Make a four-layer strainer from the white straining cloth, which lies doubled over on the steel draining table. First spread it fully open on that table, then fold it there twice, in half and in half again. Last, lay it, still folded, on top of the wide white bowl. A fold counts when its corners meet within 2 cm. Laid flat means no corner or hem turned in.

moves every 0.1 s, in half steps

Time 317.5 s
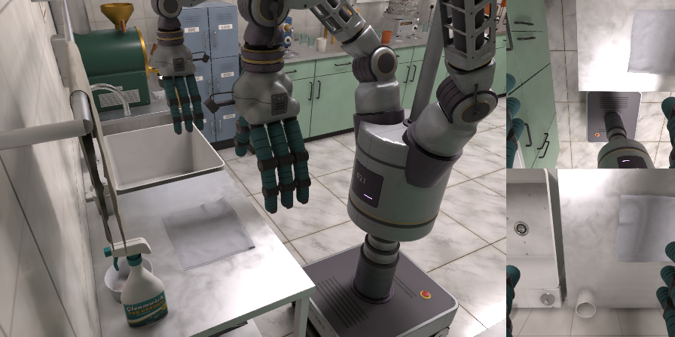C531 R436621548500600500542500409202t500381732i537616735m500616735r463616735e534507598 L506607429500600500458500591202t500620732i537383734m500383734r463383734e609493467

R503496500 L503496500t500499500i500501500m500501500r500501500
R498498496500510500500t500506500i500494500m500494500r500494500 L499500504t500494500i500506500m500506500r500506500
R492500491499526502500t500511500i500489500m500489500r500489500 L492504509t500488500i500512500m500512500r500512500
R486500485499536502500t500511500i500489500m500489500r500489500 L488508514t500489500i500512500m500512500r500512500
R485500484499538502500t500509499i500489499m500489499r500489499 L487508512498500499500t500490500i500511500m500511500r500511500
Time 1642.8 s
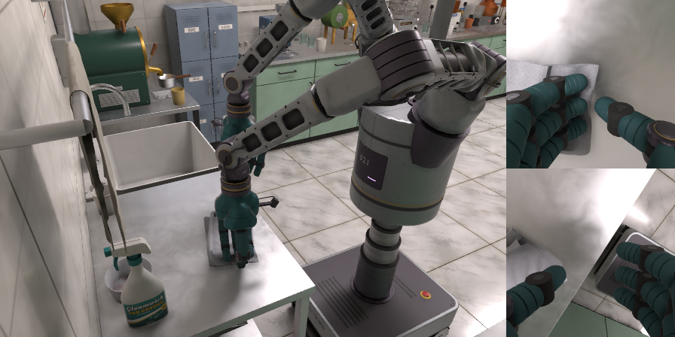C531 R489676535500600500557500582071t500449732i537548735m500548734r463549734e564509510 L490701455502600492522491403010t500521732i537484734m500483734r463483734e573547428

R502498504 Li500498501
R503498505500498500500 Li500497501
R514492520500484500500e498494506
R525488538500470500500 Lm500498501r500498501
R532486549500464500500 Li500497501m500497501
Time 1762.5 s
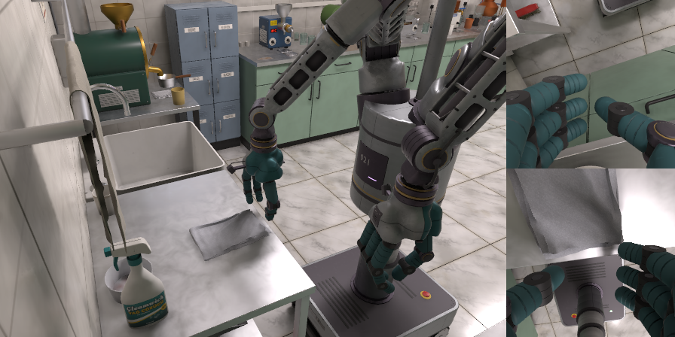C531 R510691506502600505469496595075t500447731i537550734m500550735r463550735e583520495 L586672411499600500600501510010t500521732i537483735m500483734r463482734e647491422

L500496503
hold
R503498500500496500500t500505500i500495500m500494500r500494500
R504504493503488500500t500511500i500489500m500488500r500488500
R503508487504482501500t500511500i500488500m500488500r500488500
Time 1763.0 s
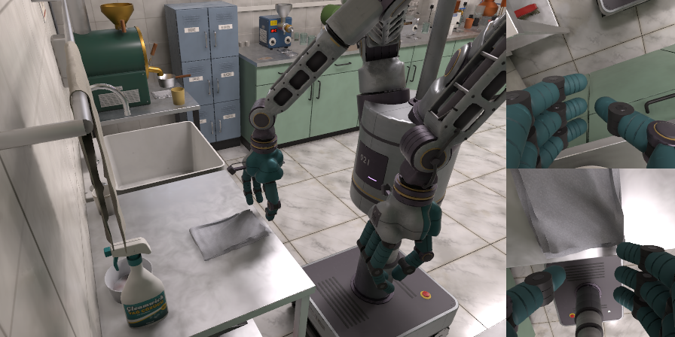C531 R510691505502600505465495594066t500451732i537546734m500545735r463545735e583521494 L586672412500600500600500509010t500521732i537483735m500483734r463482734e646491421

R505508485504482501500t500511500i500488500m500488500r500488500
R505508488503488503500t500511500i500488500m500488500r500488500
R504506490502494501500t500511500i500488500m500488500r500488500
R505506491500496500500t500511500i500495500m500494500r500494500
R504506493t500504500i500495500m500495500r500495500
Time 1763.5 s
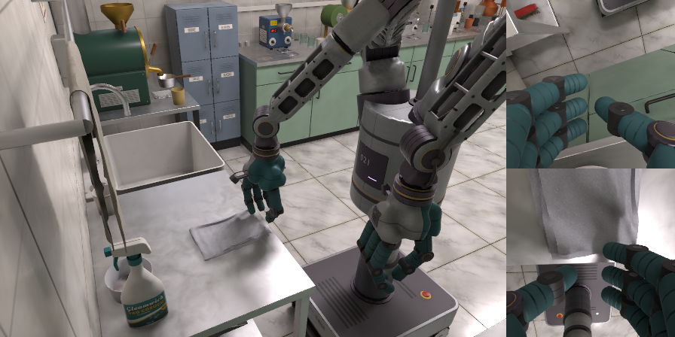C531 R511694501500600508456493589032t500467732i537528734m500528735r463528735e586524492 L586672411500600500600500509010t500521732i537483735m500483734r463482734e646491422

R504506493t500504500i500497500
R504506493t500501500i500499500m500498500r500498500
R504504493t500504499i500498499m500498499r500498499
R502504494t500499500i500500501m500499500r500499500
R502504494t500501500i500499500m500498500r500498500
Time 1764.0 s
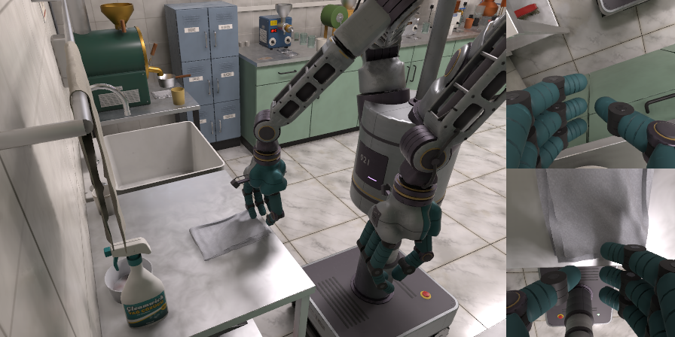C531 R512696499500600508456493589026t500471731i537526734m500525734r463525734e586526491 L586672411500600500600500509010t500521732i537483735m500483734r463482734e646491422

R502504494t500503499i500498499m500497499r500497499
R502502494t500499501i500499500m500500499r500500499e508516491
R501502496t500502500i500498500m500500499r500499500e508516491
R503504497t500500501i500500501m500502501r500502501e502514494
R503504497t500501500m500500501r500500501e498510496
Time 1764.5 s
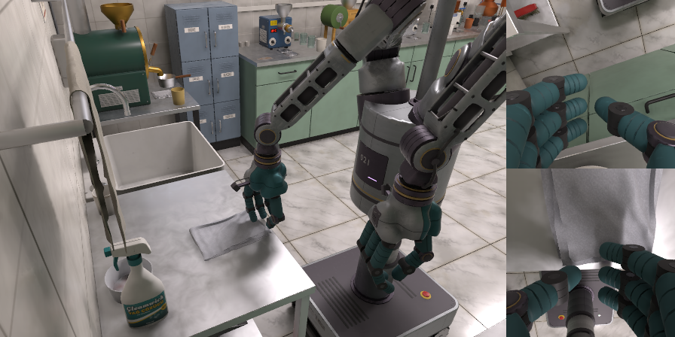C531 R512698497500600508456493589024t500472731i537524734m500524734r463524734e587529490 L586672411500600500600500509010t500521732i537483735m500483734r463482734e646491422

Ri500501500m500501501r500501500e500508497
hold
Rm500501500
R499496502
hold
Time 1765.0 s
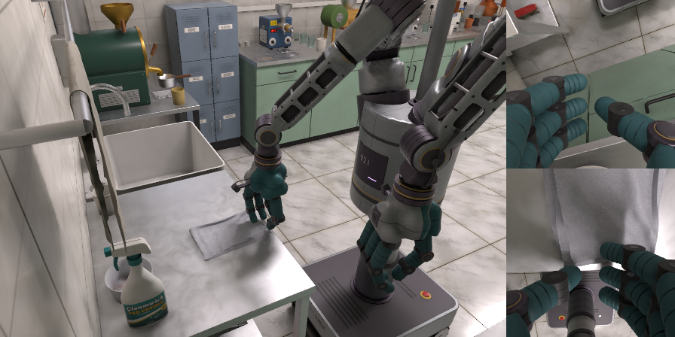C531 R512698496500600508456493589025t500472732i537525735m500525735r463525734e587529489 L586672411500600500600500509010t500521732i537483735m500483734r463482734e647491422

R500500503
R502506501
R502510501
R502508504
R502506504
